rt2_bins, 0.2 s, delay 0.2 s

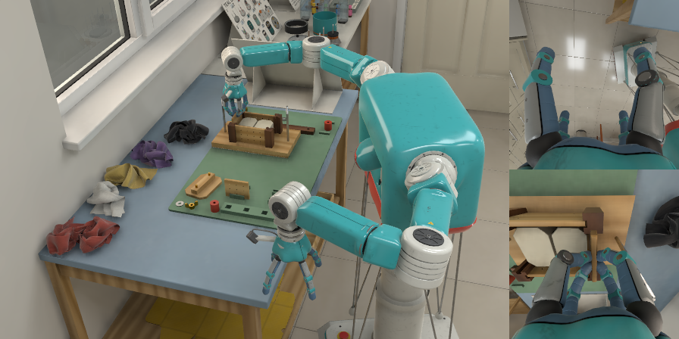R 498 -543 125, 0 -2 -100, 38 -93 2, 9, tips 0 -11 122, 11 0 122, 0 11 122, -11 0 122. L 384 397 217, 0 0 -100, 51 -86 0, 126, tips 0 73 123, 73 0 123, 0 -73 123, -73 0 123. Base. Camera 460 1419 1224, -1 -82 -57, -100 5 -6

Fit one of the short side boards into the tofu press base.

0 128 128 124 128 128 128 255 128 128 128 128 128 128 128 128 128 128 128 128 128 128 128 128 128 128 0 128 128 128 128 128 128 128 128 128 128 128 128 128 128 128
